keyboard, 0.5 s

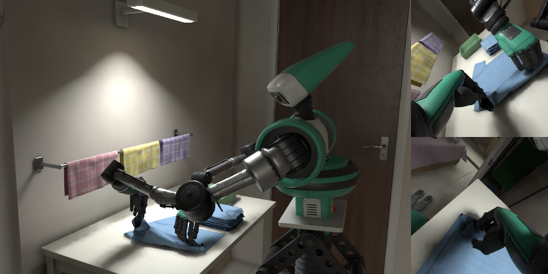R -39 560 1245, -1 100 0, -40 0 -92, 26, tips 15 26 124, 21 68 125, 4 68 125, -12 68 122, -28 70 109. L -227 484 1266, 5 100 8, -47 10 -88, 0, tips 13 -50 123, 22 -46 124, 0 -53 128, -13 -47 122, -28 -49 109. Base. Camera 1414, 0 15 99, 100 -1 0

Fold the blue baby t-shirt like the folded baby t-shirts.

R> f8 x1 index 0 -1 0 middle 0 -1 0 ring 0 -1 0 little 0 -1 0
